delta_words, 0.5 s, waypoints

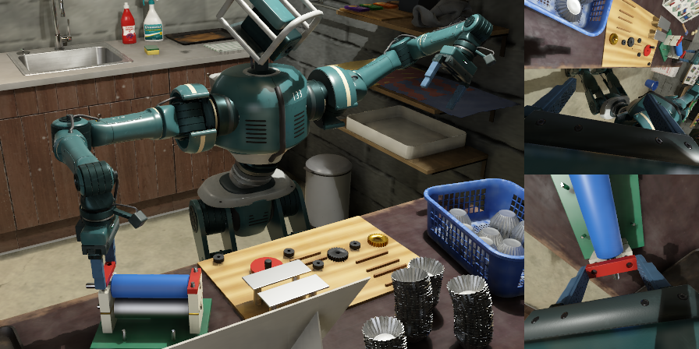R -318 707 1070, 0 100 0, -2 0 -100, 75. L 478 505 1625, -51 79 -35, -72 -61 -32, 110. Base. Camera 851, 0 42 91, 100 0 0

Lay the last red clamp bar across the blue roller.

R left 1 down 16 tipaway 1 close 10 L right 0 B500500500
